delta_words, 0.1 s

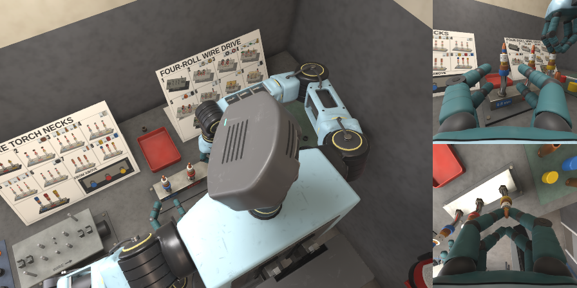R -27 902 475, 0 100 0, 100 0 5, 4, tips 18 -7 131, 19 13 131, -19 6 130, -19 -4 130. L -173 959 336, -11 -22 97, 99 0 11, 42, tips 19 29 131, 19 -30 132, -19 -29 131, -19 29 131. Base. Camera 1079, -2 86 50, 100 2 0

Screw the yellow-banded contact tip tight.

R left 5 up 1 away 1 cw 18 close 4t501514493i500479489m500481490r500519489 L right 0 close 1t500500500i500500500m500500500r500500500 B500500500
